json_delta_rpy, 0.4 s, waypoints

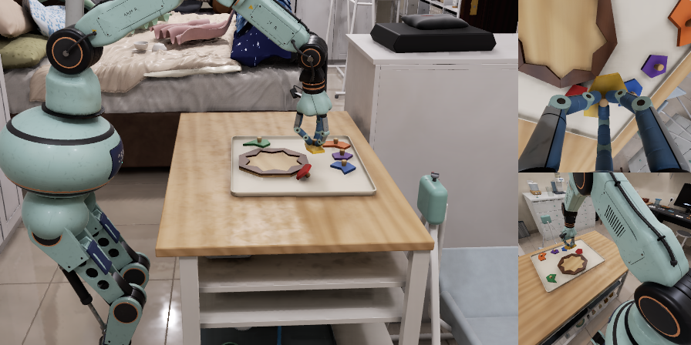R 615 -52 95, 9 12 -99, 100 1 9, 9, tips 0 -14 144, 10 4 146, -12 5 145. Base. Camera 368 -1632 661, 5 92 -39, 100 -5 1

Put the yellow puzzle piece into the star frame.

{"arm": {"position": {"x": -20.8, "y": 24.7, "z": -1.9}, "rotation": {"roll": 0.2, "pitch": 0.3, "yaw": 16.0}, "grip": 0.00, "thumb": {"thumb_x": 0.0, "thumb_y": 9.0, "thumb_z": -4.0}, "index": {"index_x": -16.0, "index_y": -5.0, "index_z": -9.0}, "middle": {"middle_x": 16.0, "middle_y": -6.0, "middle_z": -8.0}}, "base": {"forward": -0.1, "left": 0.0, "turn_left": 0.0}}
